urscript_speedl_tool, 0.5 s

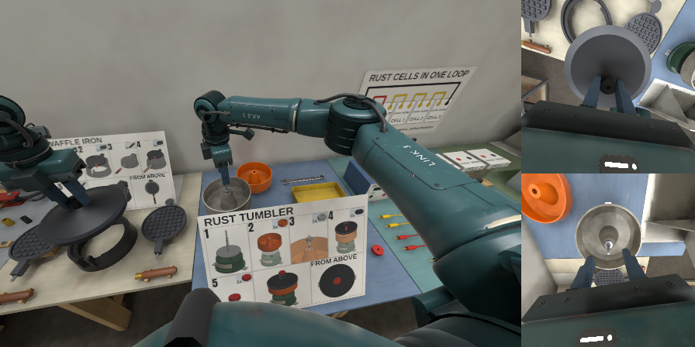R -113 376 429, 0 100 1, 36 1 -93, 50. L -422 326 281, 0 100 1, 96 0 27, 27. Base. Head -16 41. Camera 616, 0 66 76, 100 0 0

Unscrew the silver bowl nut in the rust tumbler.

speedl(in_tool([0.001, 0.001, 0.060, 0.00, 0.00, -0.43]), a=5) # right
rq_move(191) # right
speedl(in_tool([0.000, 0.000, 0.000, 0.00, 0.00, 0.00]), a=5) # left
rq_move(252) # left
set_base([0.000, 0.000, 0.000])
set_head([0.00, 0.00])
